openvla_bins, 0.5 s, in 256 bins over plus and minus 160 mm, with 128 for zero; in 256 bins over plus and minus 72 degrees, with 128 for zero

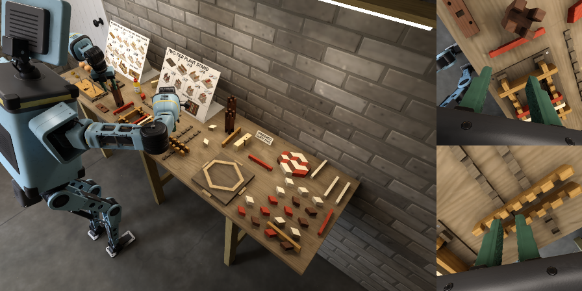R -229 -90 1389, 0 67 74, 45 66 -60, 17. L -592 -314 1503, 7 61 79, 98 -18 5, 44. Base. Camera 1076, 0 -67 -74

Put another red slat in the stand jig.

128 128 128 128 128 128 40 127 156 162 142 167 172 103 128 128 128
